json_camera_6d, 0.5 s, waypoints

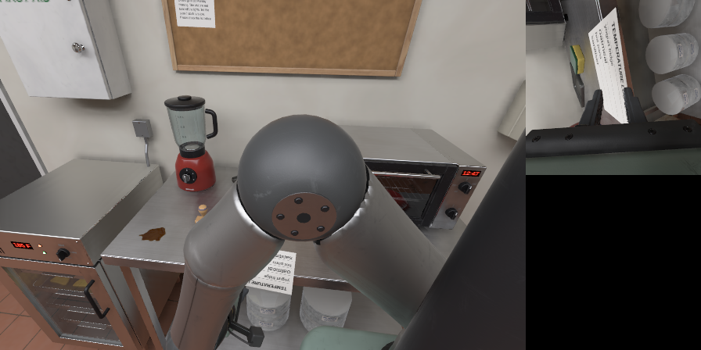R -45 275 598, 32 1 95, -19 98 5, 30. Base. Camera 579, 1 -86 -51
{"arm": {"position": [-0.045, 0.275, 0.598], "rotation": [0.928, 0.197, -0.315, -0.191, 0.980, 0.050], "gripper": 0.030}, "base": [0.000, 0.000, 0.000]}

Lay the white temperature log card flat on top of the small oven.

{"arm": {"position": [-0.050, 0.308, 0.606], "rotation": [0.928, 0.198, -0.315, -0.028, 0.881, 0.472], "gripper": 0.030}, "base": [0.000, 0.000, 0.000]}
